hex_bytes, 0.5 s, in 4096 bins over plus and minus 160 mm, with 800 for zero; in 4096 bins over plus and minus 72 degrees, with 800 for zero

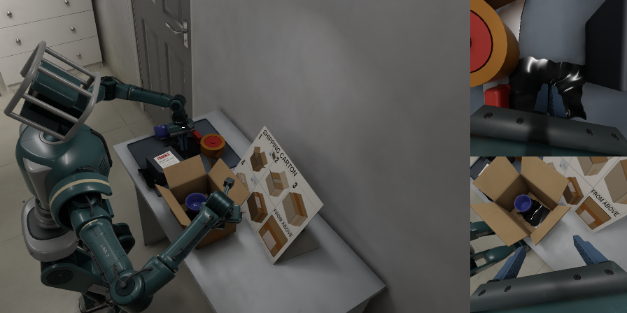R 11 1063 820, 2 88 47, 100 0 -5, 94. L -158 1305 1394, 11 97 -24, -92 1 -39, 6. Base. Camera 1327, 4 70 72, 100 -5 0

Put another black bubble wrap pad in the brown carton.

80080080080080080024A874876629800800800EF7800800800
